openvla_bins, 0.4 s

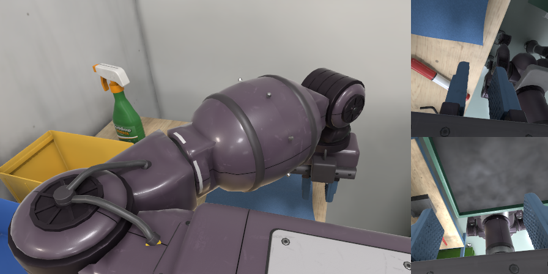R 617 -22 432, 11 81 57, 93 13 -35, 94. L 191 87 526, 11 81 57, 96 7 -28, 26. Camera 1385, -11 -81 -57

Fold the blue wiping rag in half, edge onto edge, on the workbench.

128 128 128 128 128 128 255 128 145 150 126 125 127 70
